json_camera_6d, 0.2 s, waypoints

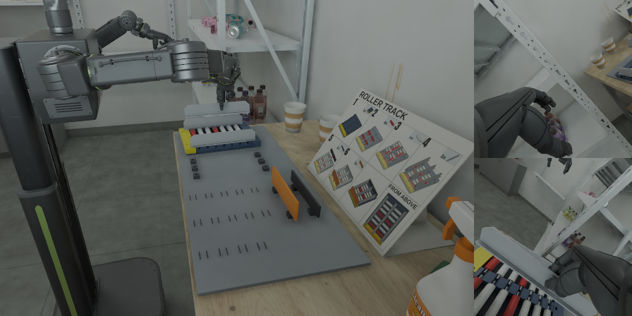R -58 -190 1225, -3 87 49, -8 -49 87, 0, tips 12 34 104, 20 44 105, 5 44 104, -9 36 47, -18 35 43. L -310 -464 1460, 29 81 51, -92 39 -9, 63, tips 12 -1 104, 20 -77 105, 5 -77 106, -8 -34 56, -18 -33 50. Base. Camera 541, 0 -89 -46
{"right": {"position": [-0.058, -0.190, 1.225], "rotation": [-0.996, 0.014, -0.089, -0.085, -0.487, 0.869], "gripper": 0.000, "thumb": [0.012, 0.034, 0.104], "index": [0.020, 0.044, 0.105], "middle": [0.005, 0.044, 0.104], "ring": [-0.009, 0.036, 0.047], "little": [-0.018, 0.035, 0.043]}, "left": {"position": [-0.310, -0.464, 1.460], "rotation": [0.269, 0.443, -0.855, -0.917, 0.389, -0.087], "gripper": 0.063, "thumb": [0.012, -0.001, 0.104], "index": [0.020, -0.077, 0.105], "middle": [0.005, -0.077, 0.106], "ring": [-0.008, -0.034, 0.056], "little": [-0.018, -0.033, 0.050]}, "base": [0.000, 0.000, 0.000]}

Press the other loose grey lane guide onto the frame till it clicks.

{"right": {"position": [-0.058, -0.175, 1.236], "rotation": [-0.973, 0.077, -0.216, -0.226, -0.491, 0.841], "gripper": 0.000, "thumb": [0.018, 0.068, 0.083], "index": [0.015, 0.024, 0.095], "middle": [0.004, 0.027, 0.093], "ring": [-0.009, 0.036, 0.047], "little": [-0.018, 0.034, 0.044]}, "left": {"position": [-0.310, -0.464, 1.460], "rotation": [0.269, 0.443, -0.855, -0.917, 0.389, -0.087], "gripper": 0.063, "thumb": [0.013, -0.001, 0.104], "index": [0.020, -0.078, 0.105], "middle": [0.005, -0.077, 0.106], "ring": [-0.008, -0.034, 0.055], "little": [-0.018, -0.033, 0.050]}, "base": [0.000, 0.000, 0.000]}
